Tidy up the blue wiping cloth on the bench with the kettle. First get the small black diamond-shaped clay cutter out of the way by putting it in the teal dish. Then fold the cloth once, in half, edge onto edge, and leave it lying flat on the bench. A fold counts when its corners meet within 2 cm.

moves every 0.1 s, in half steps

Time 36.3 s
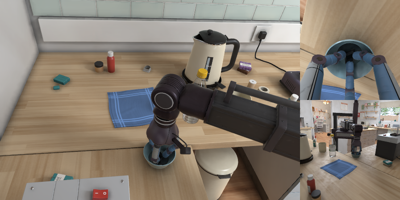C542 R514651356500600500401500487017t500481647i514508645m486507645e536590346

hold
Rt500509496i498495498m502495498
Rt500501500i500499500m500499500
Rt500499500i501500500m499500500
Rt500499500i502501500m499501500
Rt500499499m498501500
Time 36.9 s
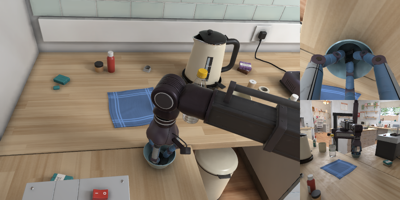C542 R514651356500600500401500487021t500479647i515508646m485508646e536590346

hold
hold
hold
Rt500501500i502501500
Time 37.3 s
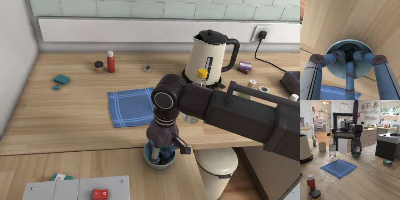C542 R514651356500600500401500487022t500478646i515509645m484509646e536590346

hold
R500492500e500492500
R500478500e500478500
R500458500e500462500
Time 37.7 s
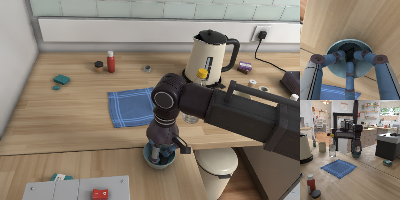C542 R514650356500600500401500487023t500479646i516509645m484509646e536589346

R500444500i501500501m499501500e500448500
R500440500i501501501m498501500e500440500
R500448500i501501501m498501501e500448500
hold
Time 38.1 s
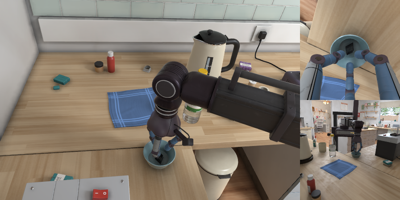C542 R514642356500600500401500487025t500479646i517510646m483510646e536580346

hold
Ri501500500
R498500501
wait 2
R490498521501502502500t500498500i502501500m498501500
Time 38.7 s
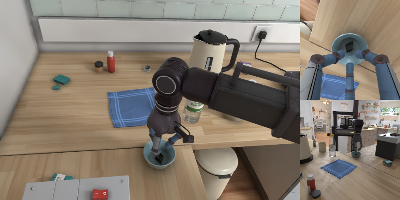C542 R513640356500600500401500487026t500479646i518510646m482510647e536578346

R478498543503506501500
R463498569503510501500
R455500581504512500500
R450500592506512501500
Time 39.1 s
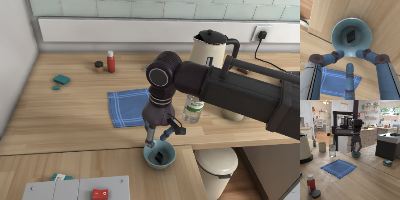C542 R509640365500600501400500491030t500477646i520511646m480511647e531578353

R447500598507512503500
R443500608507514503500
R439500613507516503500
R437500617507516503500
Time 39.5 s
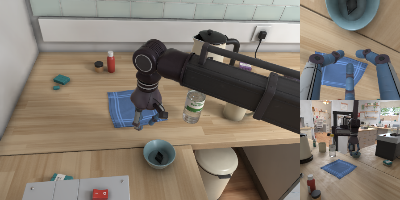C542 R500640381499600504400499499030t500477646i520511646m480511647e522578366

R436500619507516503500
R435500620507516503500
R434500623507516503500
R435498620508516505500
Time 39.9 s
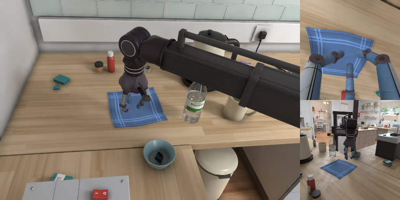C542 R489640400498600508400497508030t500477646i520511646m480511647e512578383

R436498619508516505500
R439498613508516505500
R440498607507514503500
R444498602507514503500
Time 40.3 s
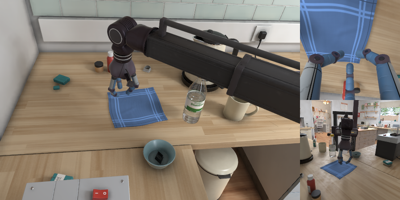C542 R479639419497599512402495517030t500477646i520511646m480511647e502578398

R449498595505512504500
R454498584505512504500
R461498573504510502500
R475498550
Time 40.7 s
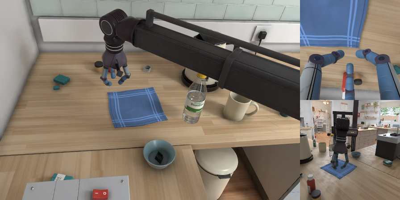C542 R472639432496599514403493522030t500477646i520511646m480511647e494578410

R487500528
hold
hold
hold
R500504500
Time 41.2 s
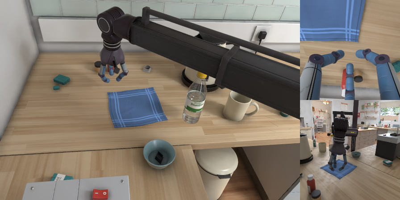C542 R469639437496599515403492524030t500477646i520511646m480511647e492578413

R500518500e502518499
R500536500e502536499
R500556500e500550500
R500564500e500558500
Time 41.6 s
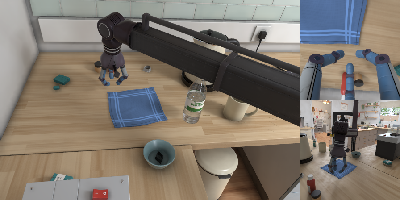C542 R469645437496599515403492524030t500477646i520511646m480511647e492583413

R500562500e500560500
R500552500e501552497
hold
hold
